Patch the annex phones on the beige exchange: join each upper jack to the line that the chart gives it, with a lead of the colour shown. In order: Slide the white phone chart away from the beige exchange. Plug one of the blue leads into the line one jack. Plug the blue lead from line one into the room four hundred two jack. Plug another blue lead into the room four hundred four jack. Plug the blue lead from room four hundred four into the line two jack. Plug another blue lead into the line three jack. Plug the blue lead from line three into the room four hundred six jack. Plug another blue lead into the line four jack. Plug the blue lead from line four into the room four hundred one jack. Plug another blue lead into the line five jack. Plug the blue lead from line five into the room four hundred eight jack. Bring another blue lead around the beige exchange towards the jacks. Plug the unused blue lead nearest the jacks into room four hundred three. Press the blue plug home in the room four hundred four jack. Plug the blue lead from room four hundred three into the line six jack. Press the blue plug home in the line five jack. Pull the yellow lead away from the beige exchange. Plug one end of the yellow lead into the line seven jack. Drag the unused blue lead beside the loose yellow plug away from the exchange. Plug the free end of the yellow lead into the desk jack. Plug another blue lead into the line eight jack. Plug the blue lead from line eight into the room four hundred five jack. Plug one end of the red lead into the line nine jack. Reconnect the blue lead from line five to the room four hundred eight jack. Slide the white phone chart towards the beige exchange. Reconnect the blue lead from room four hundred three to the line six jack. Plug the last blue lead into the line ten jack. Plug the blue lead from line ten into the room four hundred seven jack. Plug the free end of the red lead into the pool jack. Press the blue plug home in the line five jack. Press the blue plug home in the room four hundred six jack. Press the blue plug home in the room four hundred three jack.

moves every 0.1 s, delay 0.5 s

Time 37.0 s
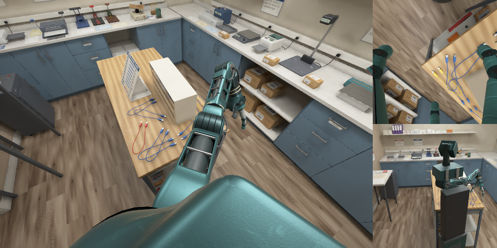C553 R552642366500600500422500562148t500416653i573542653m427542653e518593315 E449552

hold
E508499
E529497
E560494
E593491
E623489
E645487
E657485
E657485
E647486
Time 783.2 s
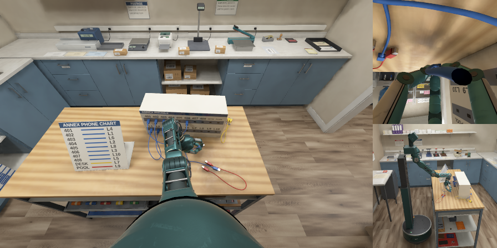C551 R520689362570567526504461592012t500489656i518510653m489506652e492629299 E500550

R499499500500484500500
R497498500500484501500
R497498501501484501500
R496498501501484501500
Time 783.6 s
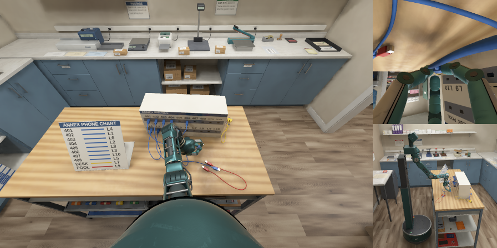C551 R520689361564565540487457590012t500489656i518510653m489506652e493638289 E500550

R496497502500485501500
R496497503500485501500
R495498504500484501500
R493498506501484501500
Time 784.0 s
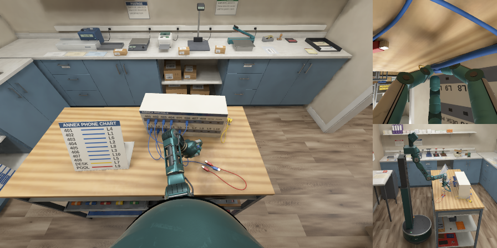C551 R519688361553566554468457584012t500489656i518510653m489506652e495643280 E500550

R491497508501484501500
R489497511501485501500
R488498513500486501500
R487498514500488500500
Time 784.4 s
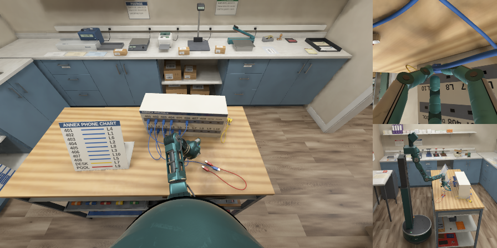C551 R517687362538566564451456575012t500489656i518510653m489506652e497646274 E500550

R486498514500490500500
R486498514500492500500
R487498515500493500500
R489499516
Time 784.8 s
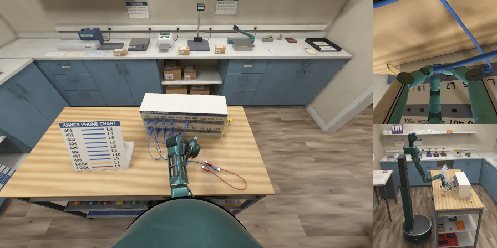C551 R513686366522566572436454562012t500489656i518510653m489506652e498648270 E500550

R491499516500498500500
R494499513
R496499508
hold
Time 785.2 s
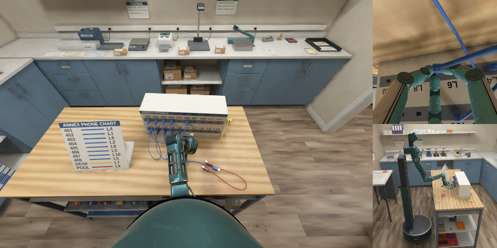C551 R507686372510566574427454551012t500489656i518510653m489506652e498647273 E500550

R500499501
hold
hold
R500500502499499500500
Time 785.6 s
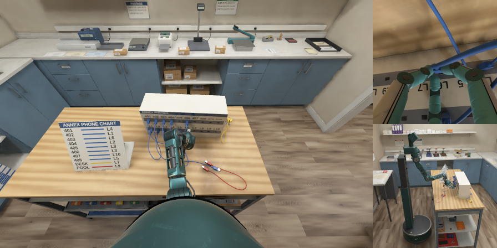C551 R503685378508566574425454548012t500489656i518510653m489506652e496644279 E500550

R500499503498499499500
R500498504
R499499503498500499500
R500499502
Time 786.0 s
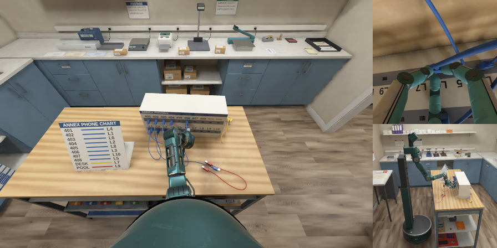C551 R502685379507566574425454548012t500489656i518510653m489506652e496644280 E500550

R500499501
hold
hold
hold
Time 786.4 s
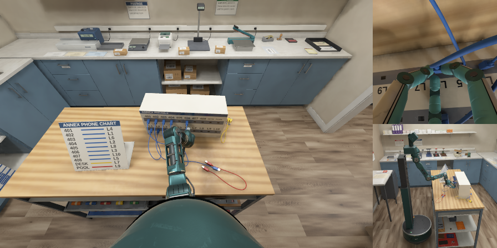C551 R502685380507568573425456548012t500489656i518510653m489506652e496643281 E500550

hold
R500501500
R500501501
R500500502
R500500504
hold
R500500502
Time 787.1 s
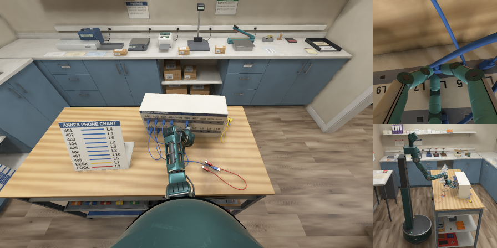C551 R502685380508568573424457549012t500489656i518510653m489506652e495642282 E500550

hold
hold
R500500502
R500500503
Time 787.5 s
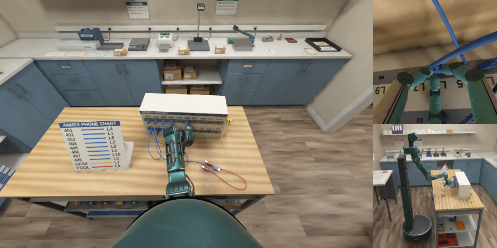C551 R502685381508568572424457549012t500489656i518510653m489506652e495642283 E500550

R500500504
R500499504
hold
hold
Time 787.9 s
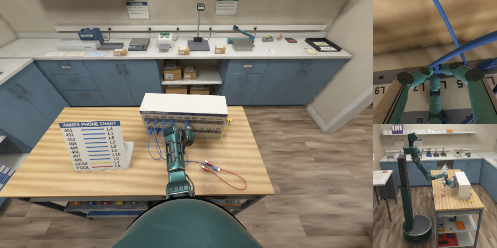C551 R502685381508568573424457549012t500489656i518510653m489506652e495642283 E500550

R500500503
hold
hold
R500501503502500500500
